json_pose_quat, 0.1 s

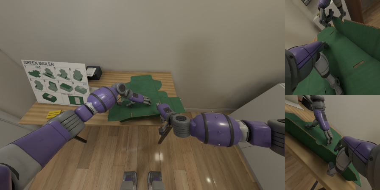R 388 -108 845, 22 6 -97, 94 26 23, 28, tips 16 17 107, 16 77 107, 6 44 74, -10 40 66. L 478 28 797, 5 -2 -100, -5 100 -2, 96, tips 14 37 105, 21 -129 107, 4 -131 107, -13 -131 104. Base. Head 0 52. Camera 111 0 1398, 62 0 -79, 0 -100 0
{"right": {"position": [0.388, -0.108, 0.845], "rotation": [0.070, 0.604, 0.789, 0.090], "gripper": 0.028, "thumb": [0.016, 0.017, 0.107], "index": [0.016, 0.077, 0.107], "middle": [0.006, 0.044, 0.074], "ring": [-0.010, 0.040, 0.066]}, "left": {"position": [0.478, 0.028, 0.797], "rotation": [0.026, -0.028, 0.999, -0.009], "gripper": 0.096, "thumb": [0.014, 0.037, 0.105], "index": [0.021, -0.129, 0.107], "middle": [0.004, -0.131, 0.107], "ring": [-0.013, -0.131, 0.104]}, "base": [0.000, 0.000, 0.000], "head": [-0.001, 0.908]}

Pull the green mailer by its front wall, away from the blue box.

{"right": {"position": [0.389, -0.108, 0.844], "rotation": [0.072, 0.607, 0.786, 0.091], "gripper": 0.027, "thumb": [0.016, 0.019, 0.106], "index": [0.016, 0.076, 0.107], "middle": [0.007, 0.043, 0.074]}, "left": {"position": [0.477, 0.030, 0.790], "rotation": [0.024, -0.026, 0.999, 0.000], "thumb": [0.014, 0.036, 0.105], "index": [0.021, -0.130, 0.107], "middle": [0.003, -0.128, 0.110]}, "head": [0.000, 0.907]}
